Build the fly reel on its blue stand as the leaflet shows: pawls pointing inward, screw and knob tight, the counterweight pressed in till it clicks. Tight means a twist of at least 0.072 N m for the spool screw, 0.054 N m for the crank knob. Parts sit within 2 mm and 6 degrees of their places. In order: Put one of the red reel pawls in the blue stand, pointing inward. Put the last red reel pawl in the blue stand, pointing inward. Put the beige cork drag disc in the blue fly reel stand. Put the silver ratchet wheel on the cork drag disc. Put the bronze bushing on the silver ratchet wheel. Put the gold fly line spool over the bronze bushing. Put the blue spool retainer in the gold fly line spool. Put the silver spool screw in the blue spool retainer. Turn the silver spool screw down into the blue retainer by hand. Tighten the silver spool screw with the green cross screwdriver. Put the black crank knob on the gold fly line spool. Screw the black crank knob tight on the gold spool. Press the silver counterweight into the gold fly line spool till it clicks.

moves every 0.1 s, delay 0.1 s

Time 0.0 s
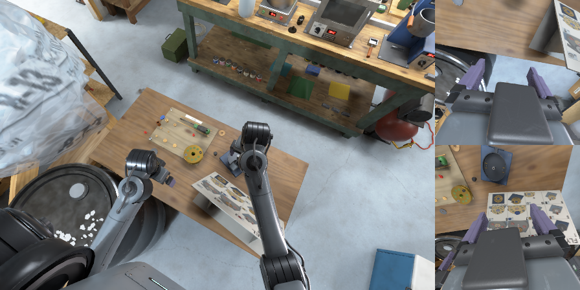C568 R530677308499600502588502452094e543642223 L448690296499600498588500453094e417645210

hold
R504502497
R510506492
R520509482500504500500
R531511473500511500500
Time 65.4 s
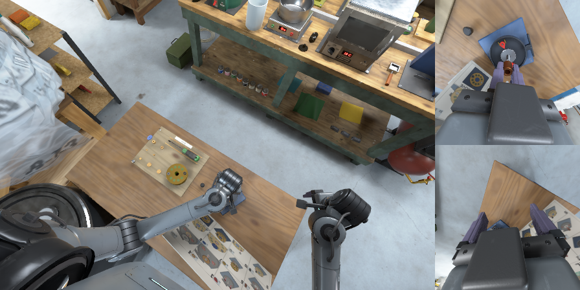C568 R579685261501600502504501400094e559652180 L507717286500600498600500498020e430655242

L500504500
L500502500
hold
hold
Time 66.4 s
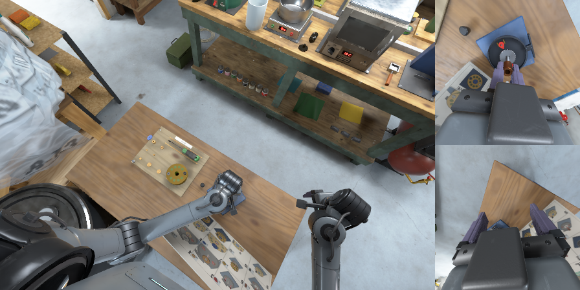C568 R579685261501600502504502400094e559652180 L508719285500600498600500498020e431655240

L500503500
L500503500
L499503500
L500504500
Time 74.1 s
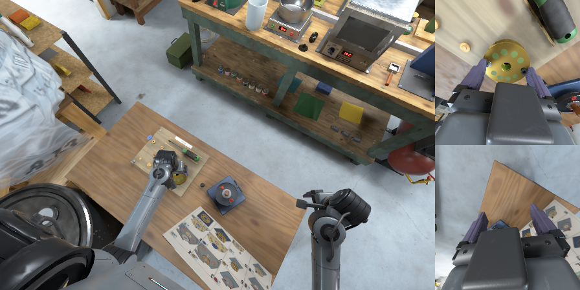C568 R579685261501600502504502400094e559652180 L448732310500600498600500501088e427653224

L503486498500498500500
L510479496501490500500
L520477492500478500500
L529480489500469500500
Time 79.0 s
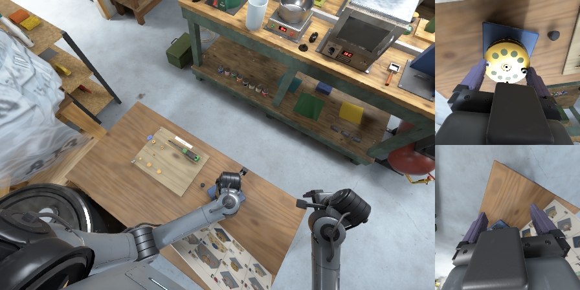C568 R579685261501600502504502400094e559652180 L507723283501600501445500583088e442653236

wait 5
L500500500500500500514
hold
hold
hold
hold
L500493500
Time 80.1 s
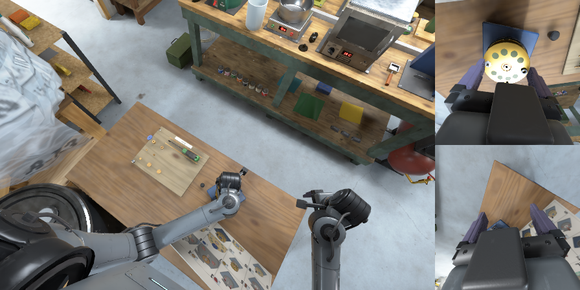C568 R579685261501600502504502400094e559652180 L507723283501600501445500583094e442653236

L500484501
L500471503
L499459502
L491459504
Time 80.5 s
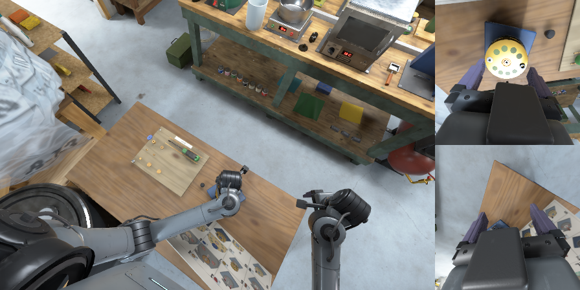C568 R579685261501600502504502400094e559652180 L507716284502600501445500583094e438654244

L480466508
L467478514499503500500e464496516
L455489522499506500500e461499494
L447498526499509500500e464499484
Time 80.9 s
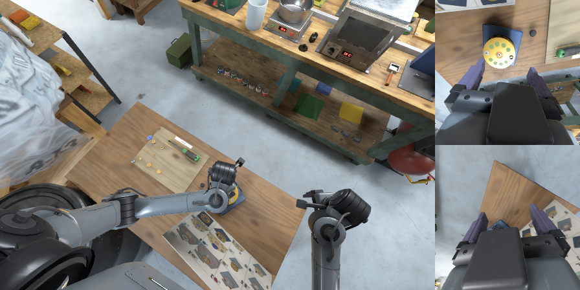C568 R579685261501600502504502400094e559652180 L499701288502600501446500584094e424652261

L445501528500511500500e470499481
L445502529500512501500e476499479
L445503530500512501500e483499478
L445502530501512500500e490500479
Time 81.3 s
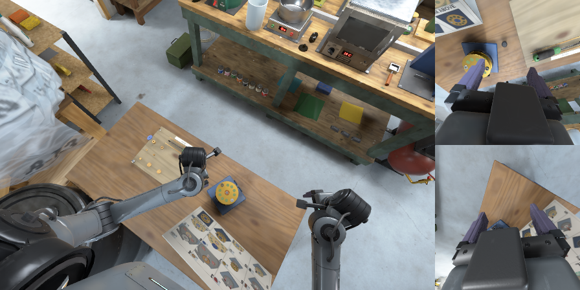C568 R579685261501600502504502400094e559652180 L475701300502600500460501592094e410652253

L445501529501512500500e495500482
L444501529500513501500
L443501530500513501500
L444500529501512500500
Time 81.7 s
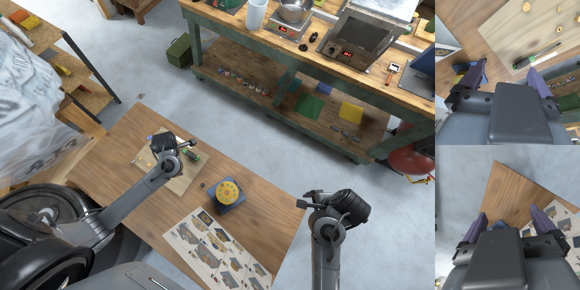C568 R579685261501600502504502400094e559652180 L450701313502600500478501598094e408652245

L445500526501512500500
L445501527500512501500
L446502530500512501500
L446502531500512501500
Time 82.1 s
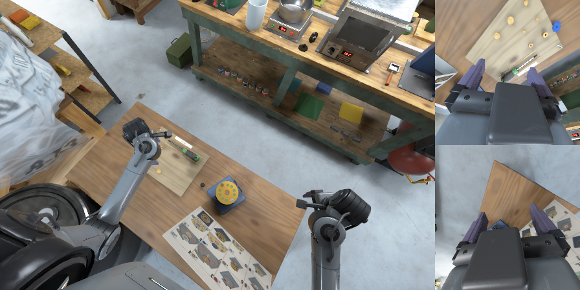C568 R579685261501600502504502400094e559652180 L425701326502600500497500600094e413653244

L446503529500512501500
L447502527501511500500
L452501525501509500500
L464501520
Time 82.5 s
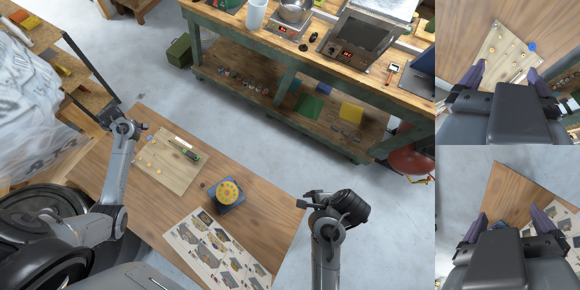C568 R579685261501600502504502400094e559652180 L401702338502600499515500599094e418653255

L476500515500502501500
L488500508
hold
L500500500
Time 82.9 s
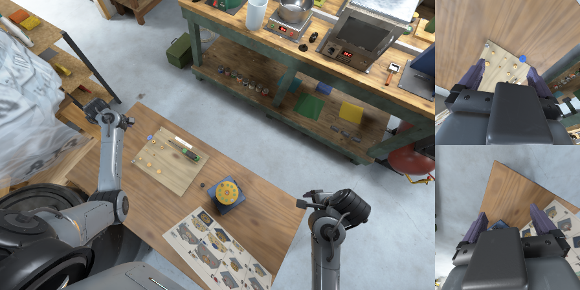C568 R579685261501600502504502400094e559652180 L390702345502600499520500598094e417651263

hold
hold
B496504494
B487511480
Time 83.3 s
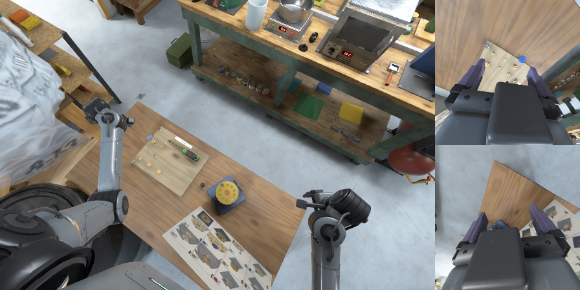C568 R579685261501600502504502400094e559652180 L390702345502600499520500598094e417651263

B477520464
B468528451
B462534441
B459539434
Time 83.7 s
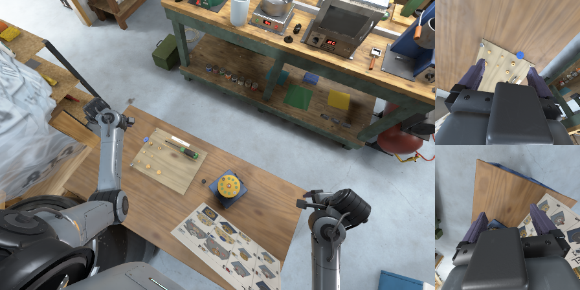C568 R579680257501600502502502400094e560648179 L391698344502600499521500598094e418647261

B458540431
B458539433
B462535440
B468529449
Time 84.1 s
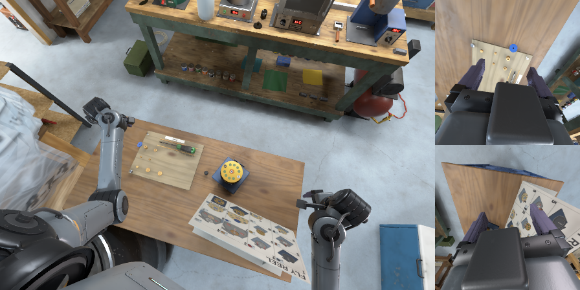C568 R578680254501600502502502400094e559647177 L390698342501600499521501598094e417646259

B476521462
B486513477
hold
hold
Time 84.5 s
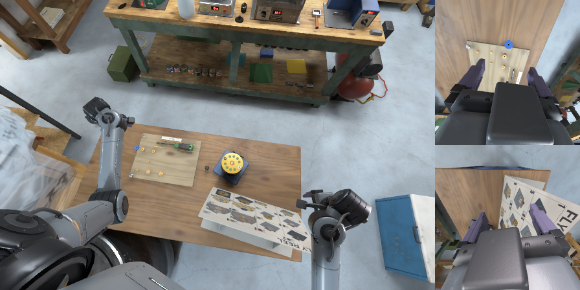C568 R583681258501600502504502400094e563648178 L393699342501600499519501598094e421647260

L502500501
hold
hold
hold
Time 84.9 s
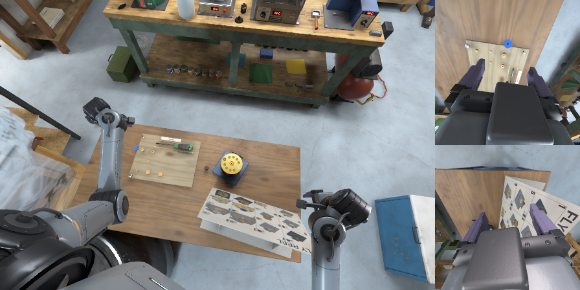C568 R581681257501600502504502400094e561648177 L392699342502600499520500598094e420648260

hold
R500503500e500503500 L500503500e500503500
R500511500e500511500 L500511500e500511500
R500519500e500518500 L500519500e500518500
R500523500e499521500 L500523500e501521500
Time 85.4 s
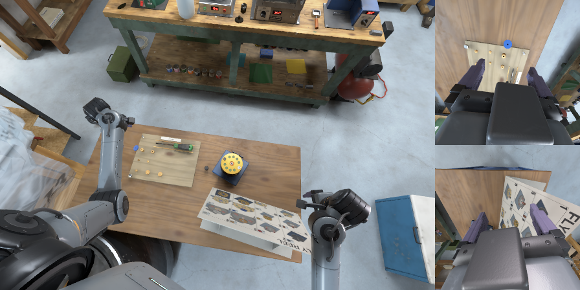C568 R582683260501600502505502400094e562650179 L393701343502600499519500598094e421649261

R500523500e498521500 L500523500e501521500
R500520500e500520500 L500520500e500520500
R500513500e503517500 L500513500e497518499
hold
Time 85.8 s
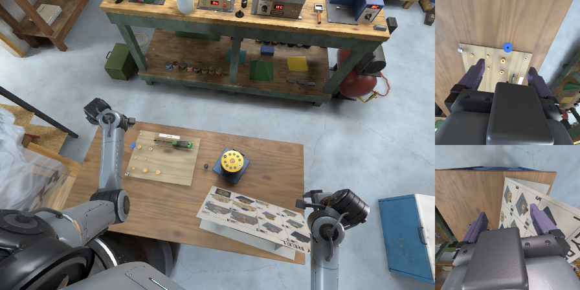C567 R583681263501600502505501400094e563647182 L393699345502600499519500598094e422646263

R500500500
hold
hold
hold
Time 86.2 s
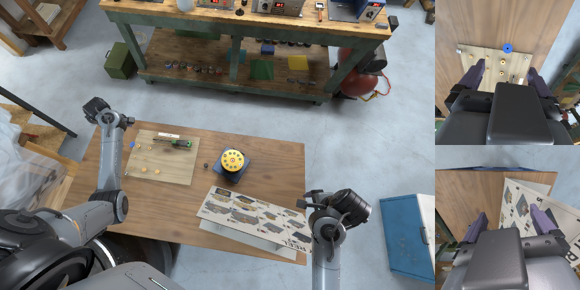C567 R582678260501600502504502400094e563646179 L393696344502600499519500598094e421645262

L498510500499501496460
L496521500499502492460
L495533501498503485460
L494540502497505480500
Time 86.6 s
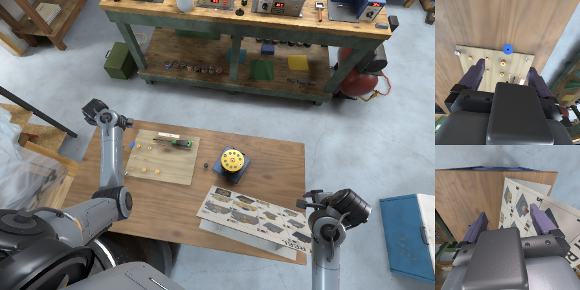C567 R582679260501600502504502400094e563646179 L392701344508600498521500598094e424644265

L495536502498505481500
L496527501499503486461
L498519499500502493500
L499512499500501498500
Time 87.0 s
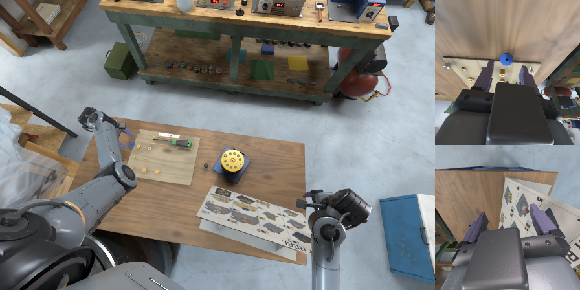C567 R582679260501600502504502400094e563646179 L390717345534594493527497596050e425638281

L500507499
L499503500
L499501500
hold
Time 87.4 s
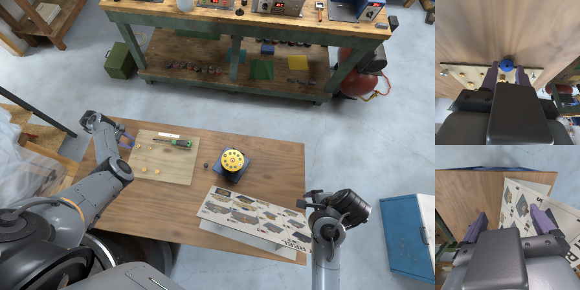C567 R582679260501600502504502400094e563646179 L390720345536593493528497596040e423636283

hold
L499500499499496500504
L499500499498494500500
L499500500498495500500
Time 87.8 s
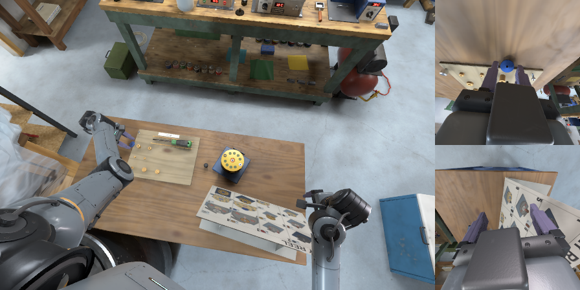C567 R582679260501600502504502400094e563646179 L389720345536593493524497597040e423636283

L499500500498496500500
hold
L500499500
hold
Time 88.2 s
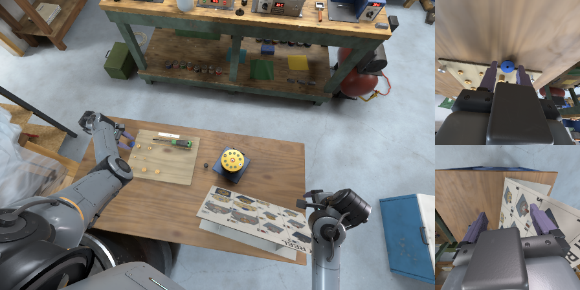C567 R582679260501600502504502400094e563646179 L389720344537593493520500598044e423636284

hold
hold
L500501500500499501500
L502502500499496502500
L503503500498495502500
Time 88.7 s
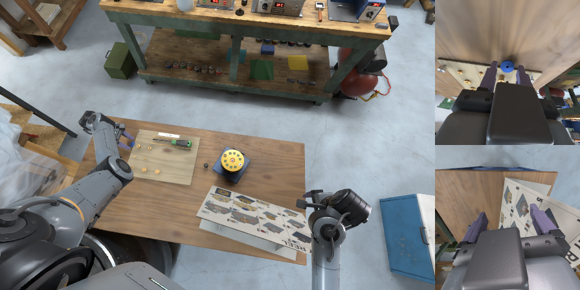C567 R582679260501600502504502400094e563646179 L389720344536593493518500598044e423636283

L502502501498495502500
L501502501499496501500
L502503500
L502503499
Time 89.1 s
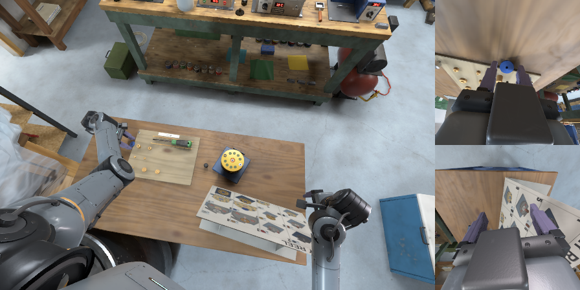C567 R582679260501600502504502400094e563646179 L390722344534594494511503599044e424636284

L501503500
L501503500
hold
hold
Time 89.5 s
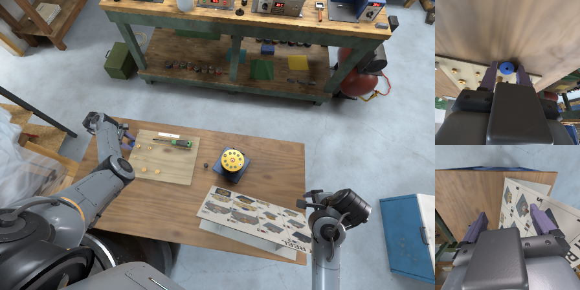C567 R582679260501600502504502400094e563646179 L391723344534594494512502599044e424636284

hold
L500500500500500500460
L500500500500500500460
L500500500500500500460
hold
L500500500500500500460
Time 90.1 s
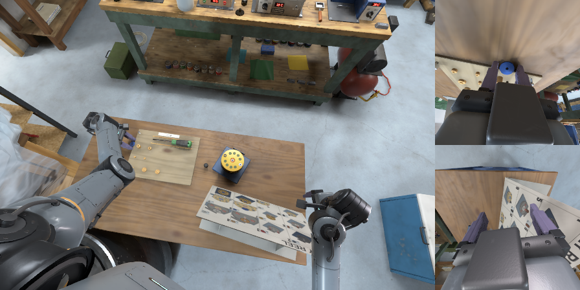C567 R582679260501600502504502400094e563646179 L391723344534594494512502599033e424636284

hold
L500498500
L501492500
L504485499500500501500
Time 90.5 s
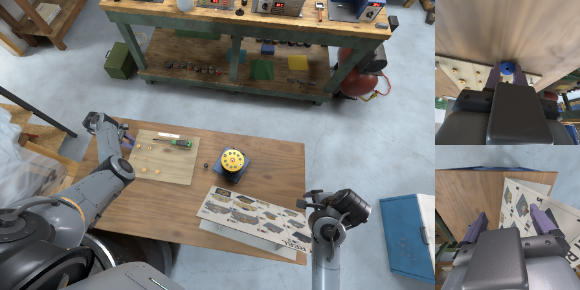C567 R582679260501600502504502400094e563646179 L391722344534594494512502599031e424636284

L517480496500501501500
L532479493501503501500
L544483490502506502500
L550488488503508503500
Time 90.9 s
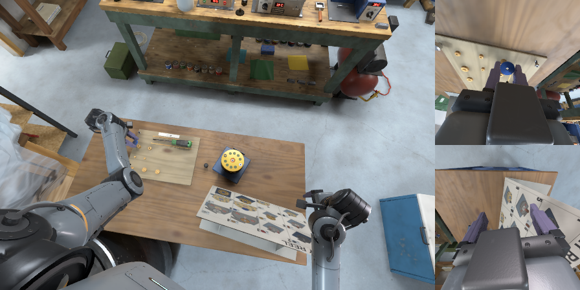C567 R582679260501600502504501400094e563646179 L400713342532595494515501599031e431641276

L551491489503508503500
L551492491503509503500
L550492491503509503500
L550491490502509503500
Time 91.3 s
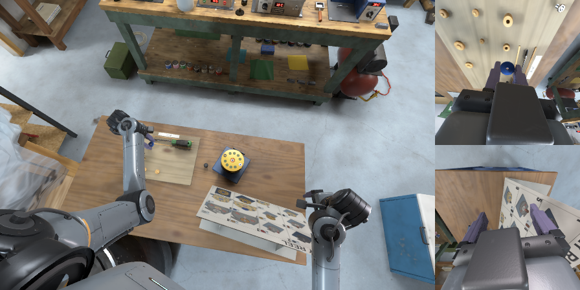C567 R582679260501600501504501400094e563646179 L423709338526597495528497596031e440645261

L550492490502509503500
L550492490503509503500
L549492489503509503500
L549493488502509503500
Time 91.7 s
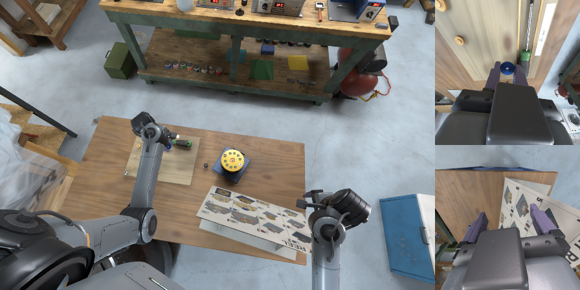C567 R582679260501600501504501400094e563646179 L445705334520598496541495591031e443647250

L549492489502509504500
L549492490502509504500
L549492490502508503500
L550492490501509503500
